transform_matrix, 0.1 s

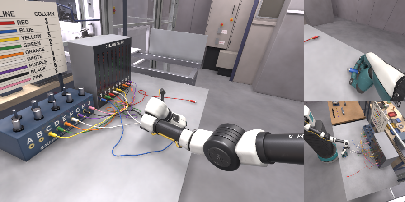R 508 -521 0, 23 -45 -87, -89 -45 0, 1, tips 18 34 105, 19 57 106, 7 43 72, -10 40 64, -21 39 58. Base. Camera 275 142 515, 44 -76 -48, -84 -53 8
matrix: 0.393 -0.892 0.225 0.508 -0.772 -0.453 -0.446 -0.521 0.499 0.001 -0.866 0.000; gripper: 0.001; thumb: 0.018 0.034 0.105; index: 0.019 0.057 0.106; middle: 0.007 0.043 0.072; ring: -0.010 0.040 0.064; little: -0.021 0.039 0.058
base: 0.000 0.000 0.000

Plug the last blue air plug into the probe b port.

matrix: 0.393 -0.892 0.225 0.507 -0.772 -0.453 -0.446 -0.520 0.500 0.001 -0.866 0.025; gripper: 0.000; thumb: 0.019 0.038 0.104; index: 0.020 0.053 0.105; middle: 0.007 0.043 0.069; ring: -0.010 0.040 0.061; little: -0.020 0.040 0.055
